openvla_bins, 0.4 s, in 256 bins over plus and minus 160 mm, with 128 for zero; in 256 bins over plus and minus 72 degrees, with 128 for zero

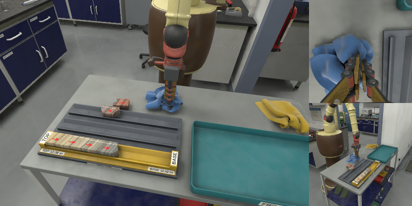R 62 -16 805, -3 74 67, -17 65 -74, 2. Base. Camera 583, 3 -74 -67

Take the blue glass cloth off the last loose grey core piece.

128 124 126 109 126 130 0 128 128 128
